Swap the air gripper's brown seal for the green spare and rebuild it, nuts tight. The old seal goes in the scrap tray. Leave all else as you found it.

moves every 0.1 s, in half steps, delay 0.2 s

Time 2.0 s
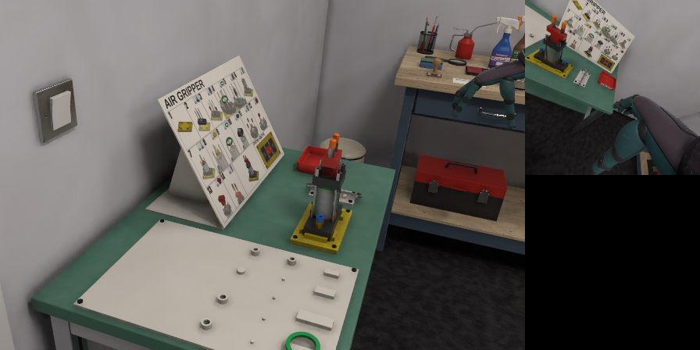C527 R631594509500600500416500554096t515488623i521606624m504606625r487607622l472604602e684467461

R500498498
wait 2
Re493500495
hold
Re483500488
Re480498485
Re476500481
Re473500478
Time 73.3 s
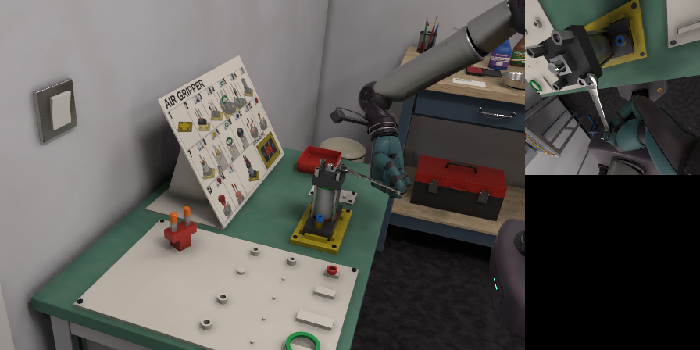C527 R577621466527508404492600506000t516536625i517551626m507544565r490542558l479541553e626532481

Rt498512496i500494498r499500500
Rt499513496i501493498m500501499r500500499l500500499
Rt499514495i502492497m500501498r500501498l500501499
Rt499515494i502490496
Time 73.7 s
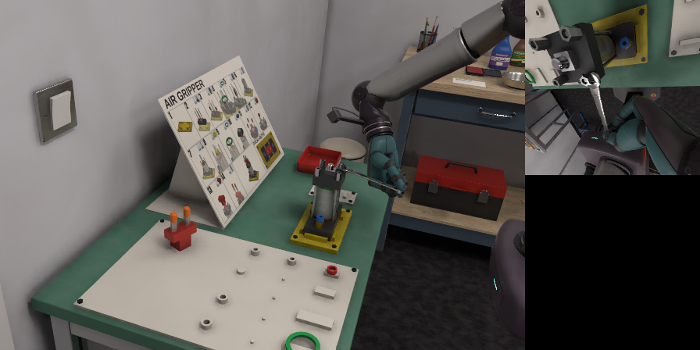C527 R578621468535509407490599505000t517536625i517550625m507544566r490542558l479541553e625533482

Rt499516494i502488495m500500498l500501499
Rt498514495r500500499
Ri501488496
hold
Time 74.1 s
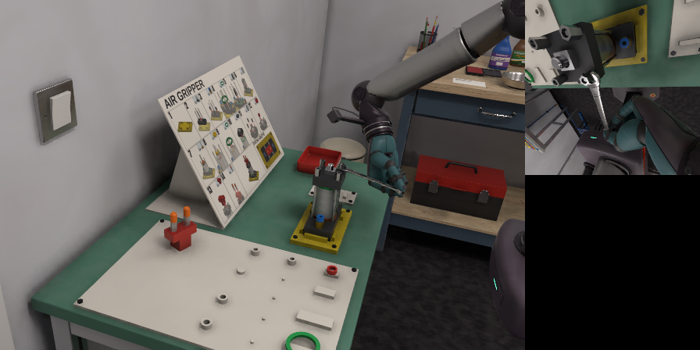C527 R579621468536509407490599506000t517538624i519551625m507545563r490543557l478542551e625533482

hold
R505494511499494496500
R506490519499488494500
R506496529498478498500
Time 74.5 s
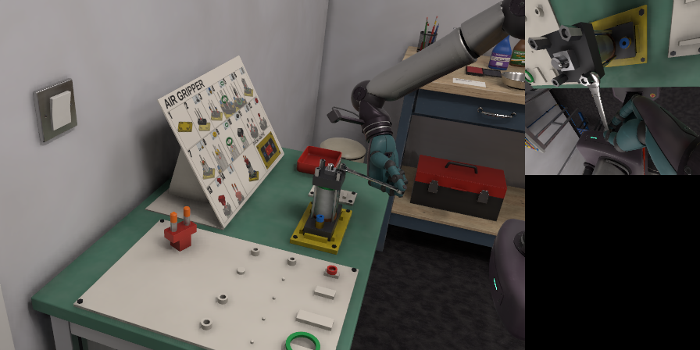C527 R579621468536508407490599505000t517537624i518551626m507545563r490543556l478542551e625534482

R506502535499472504500
R505506539499466506500
R503504541501464504500e481526524
R501502540500464502500
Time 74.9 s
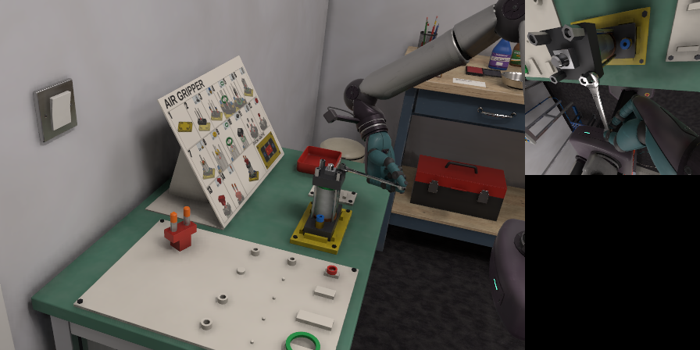C527 R580621472549508413490599503000t516537624i517551626m507545563r490543556l478542551e622536484

R501500538500464502500
R499498538500462500500
R495498536500462500500
R493498535500462500500
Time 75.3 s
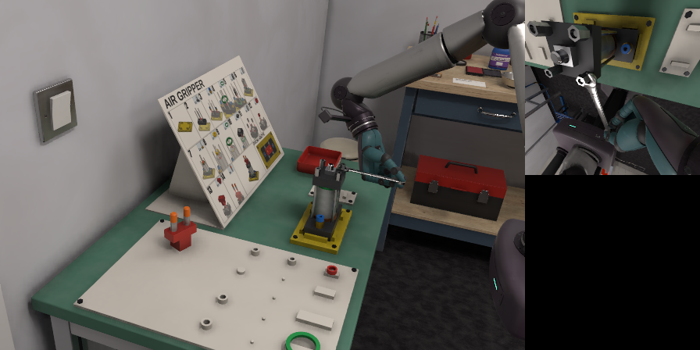C527 R581622479565509424488599501000t516538624i517551626m507545563r490543556l478542551e619540487

R494498533500464500500
R494500528500468500500
R495500522500474500500
R496500514500482500500
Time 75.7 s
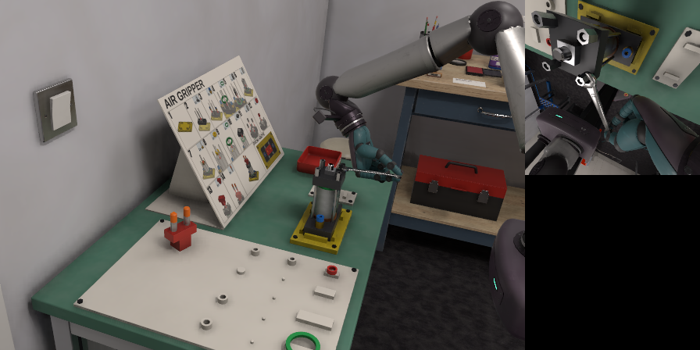C527 R580621485579509439488599499000t515538624i517551626m507545563r490543556l478542551e614544489

hold
hold
hold
hold
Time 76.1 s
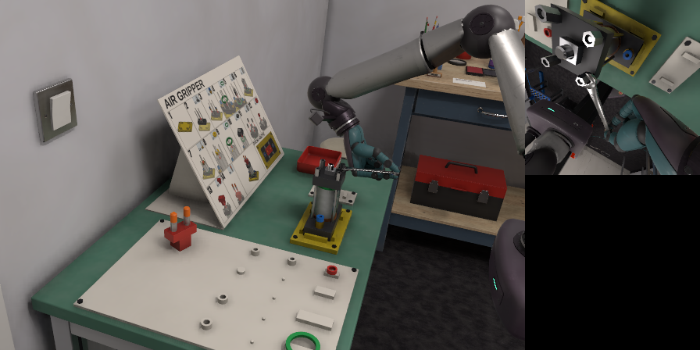C527 R579622487583508445489599498000t515538624i517551626m507545563r490543556l478542551e612545489

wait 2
R505498491500504502500
R508496485502510500500
R515486490502510498500
R521476497505506495500
R524462503505502489500
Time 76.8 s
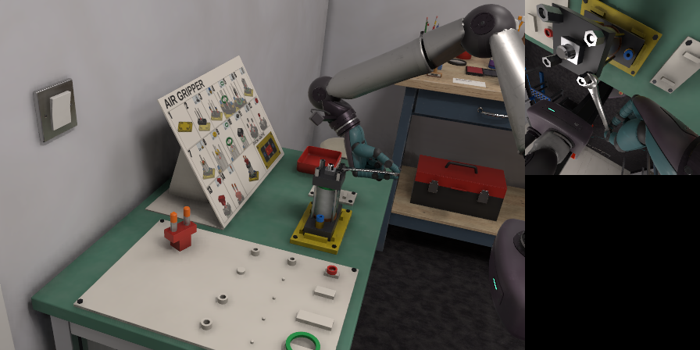C527 R580621486582509443489599499000t515538624i517551626m507545563r490543556l478542551e613544488

R520452499506504487500
R516458484505512489500
R511472465503524494500
R509486447500536498500
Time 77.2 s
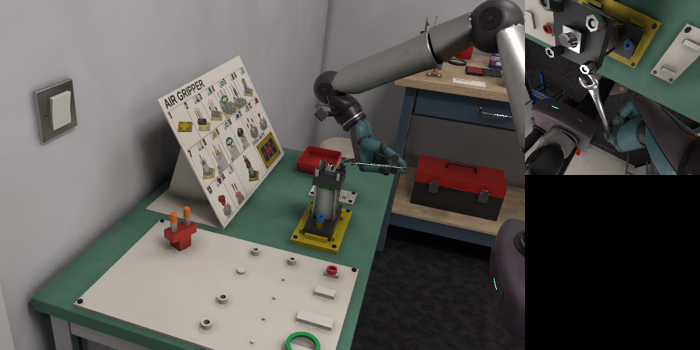C527 R583615486580506441494600502000t515538624i517551626m507545563r490543556l478542551e614540485

R504494434500544500500t502514495e537470483
R502498426500550500500
R498498421500552500500
R494500419500552500500
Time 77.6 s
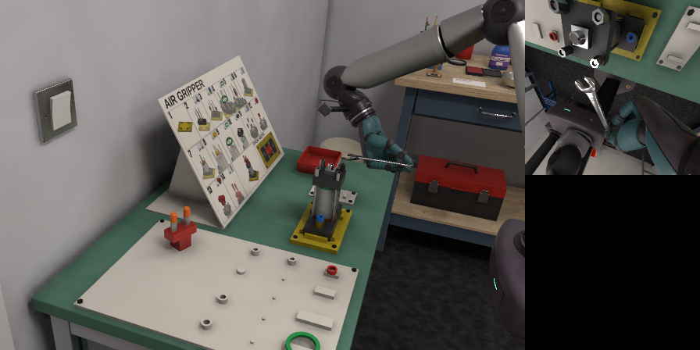C527 R583613477568505427496600503000t515538624i517551626m507545563r490543556l478542551e619535482

R490500420500552500500
R486500420500552500500
R484500423500550500500
R484504433500546500500
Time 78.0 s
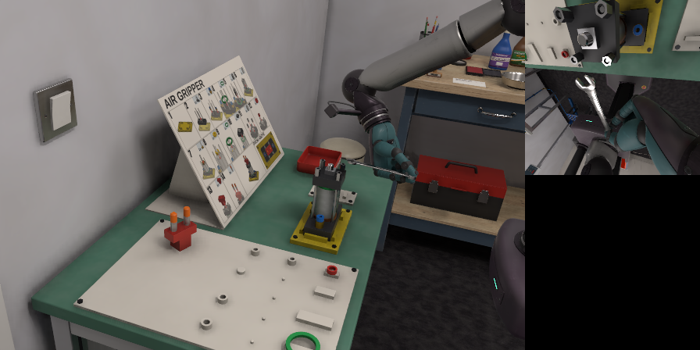C527 R581613464545505411498600504000t515538624i517551626m507545563r490543556l478542551e625529476

R487510446500538500500
R490522464
R495532479500514500500
R499528492
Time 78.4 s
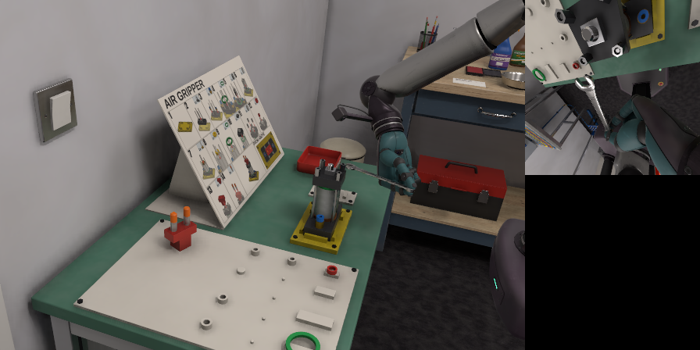C527 R578614453523504403499600504000t515538624i517551626m507545563r490543556l478542551e628526471

hold
hold
R502502498
hold
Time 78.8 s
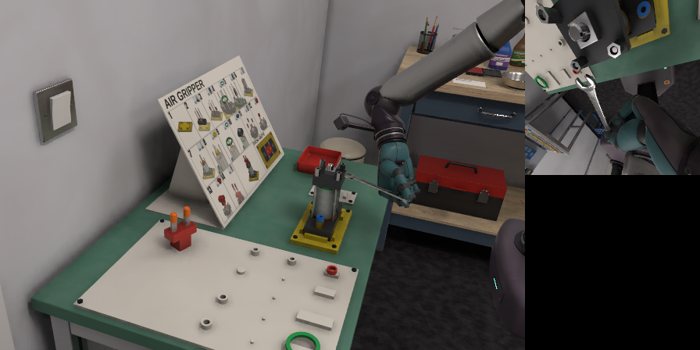C527 R577618452519504402499600504000t515538624i517551626m507545563r490543556l478542551e627527472

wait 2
R500498500502500496500
R500498502507500493500
R500496502509502489500
R500496502510502487500t503514495
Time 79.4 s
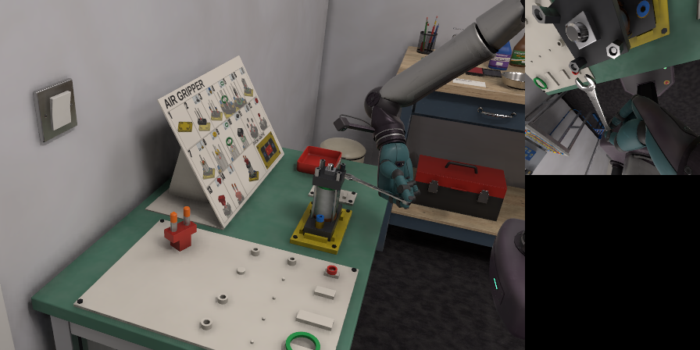C527 R577619452519505402501600505000t515538624i517551626m507545563r490543556l478542551e627527472

R496498503507502489500
R491500505
R487500504502500496500
R487500504
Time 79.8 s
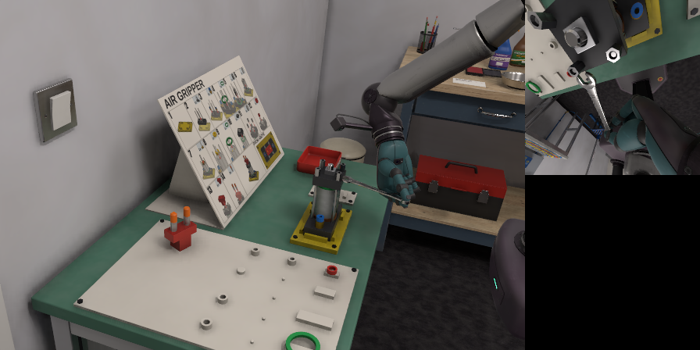C527 R576618452518508402507599510000t516538624i517551626m507545563r490543556l478542551e625526471

R485498504
R487498504
R492498503
hold
